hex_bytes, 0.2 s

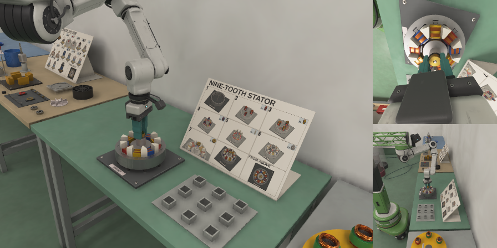R -136 500 881, 0 100 0, 36 0 93, 28. Base. Camera 616, 2 46 89, 100 -5 0

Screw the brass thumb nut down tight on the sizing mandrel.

7FB802800804806811FFF800800800
